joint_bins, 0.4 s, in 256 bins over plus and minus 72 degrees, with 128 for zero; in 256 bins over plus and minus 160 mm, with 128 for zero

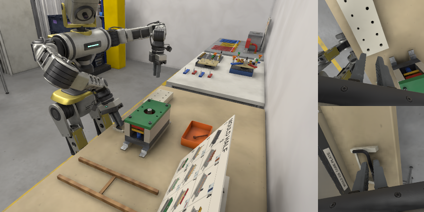R joints 92 30 -129 134 -147 74 -152, 350 -108 869, 50 3 -87, -86 -5 -50, 12. L joints 105 49 -94 115 -78 92 -57, 389 181 1052, 0 0 -100, 85 -53 0, 22. Torso joints 442. Base. Camera 889 -780 1436, -39 79 -47, 88 47 6

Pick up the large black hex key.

128 128 128 128 128 128 128 0 128 128 128 128 128 128 128 50 128 128 128 128
